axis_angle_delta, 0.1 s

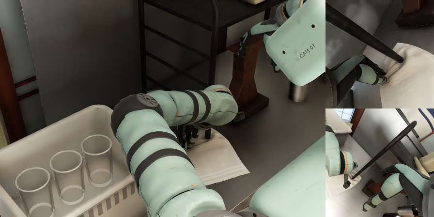R 388 -261 1111, 0 0 -100, 100 0 0, 81, tips 13 -10 103, 18 89 104, 3 90 105. L 496 -150 864, 2 12 -99, -99 17 0, 0, tips 12 -32 105, 18 -42 105, 2 -39 105. Camera -101 474 1604, 60 -54 -59, -67 -74 -1

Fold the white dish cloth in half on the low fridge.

right position: 0.0 0.0 0.0; rotation: -0.64 -0.77 0.02 0.1
left position: 0.0 0.2 0.1; rotation: -0.39 -0.91 -0.13 0.1; thumb: 0.5 -3.1 -1.5; index: -0.3 1.9 -1.0; middle: 0.3 0.9 -0.5
